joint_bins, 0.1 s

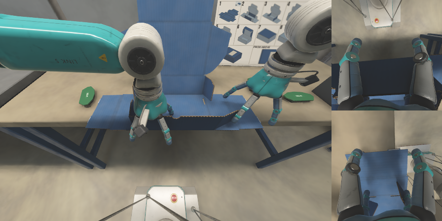R joints 63 58 -89 109 70 -65 -61, 386 -259 841, 1 -1 -100, -64 77 -1, 126, tips 0 -72 124, 73 0 123, 0 73 123, -73 0 123. L joints 55 20 -78 96 -122 85 -145, 339 37 813, -2 0 -100, -63 77 1, 126, tips 0 73 123, 73 0 123, 0 -73 123, -73 0 123. Torso joints 515. Base. Head 0 50. Camera 152 0 1105, 64 0 -77, 0 -100 0

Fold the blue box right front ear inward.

128 124 130 124 129 126 139 254 128 128 128 128 128 128 128 128 128 128 128 128 128 128 128 128 128 128 128 236 128 128 128 128 128 128 128 128 128 128 128 128 128 128 128 128 128 128
